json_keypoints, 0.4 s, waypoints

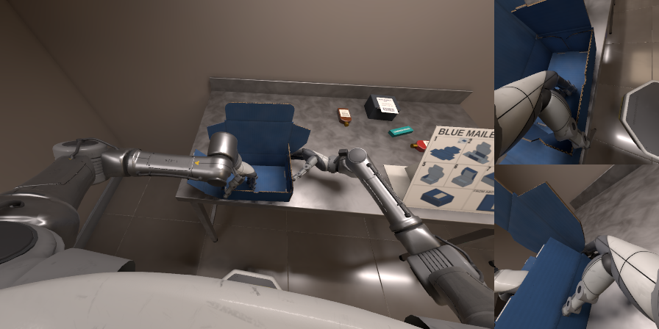R 573 -71 70, -45 86 -26, 89 40 -22, 104, tips 9 -11 132, 26 114 134, 7 115 135, -11 115 131. L 448 92 41, -33 19 -92, -66 66 37, 102, tips 9 7 133, 25 -111 135, 7 -112 135, -12 -114 131. Base. Camera 123 11 679, 57 10 -81, 17 -99 0
{"right": {"points": [626.2, -174.0, 101.6, 517.6, -95.9, 83.8, 627.8, -46.9, 56.3], "thumb": [8.7, -10.8, 132.5], "index": [25.6, 113.9, 134.2], "middle": [6.6, 114.9, 135.0], "ring": [-11.2, 114.5, 130.9]}, "left": {"points": [487.3, 68.7, 152.2, 407.8, 131.9, 63.7, 488.2, 51.8, 18.6], "thumb": [9.2, 7.3, 132.8], "index": [24.6, -110.5, 135.5], "middle": [6.6, -111.5, 134.8], "ring": [-11.9, -113.6, 131.4]}, "base": [0.0, 0.0, 0.000]}

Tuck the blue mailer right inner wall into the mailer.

{"right": {"points": [634.9, -167.7, 110.3, 535.9, -80.5, 106.9, 628.2, -46.7, 58.0], "thumb": [9.6, -7.4, 133.2], "index": [24.2, 108.7, 135.7], "middle": [6.6, 110.9, 135.8], "ring": [-11.3, 112.1, 131.7]}, "left": {"points": [490.5, 68.7, 139.8, 407.5, 134.6, 56.2, 486.2, 53.5, 5.8], "thumb": [9.2, 5.8, 133.6], "index": [24.7, -112.3, 134.6], "middle": [7.7, -134.3, 130.0], "ring": [-11.2, -113.7, 131.2]}, "base": [-0.1, 0.0, 0.000]}
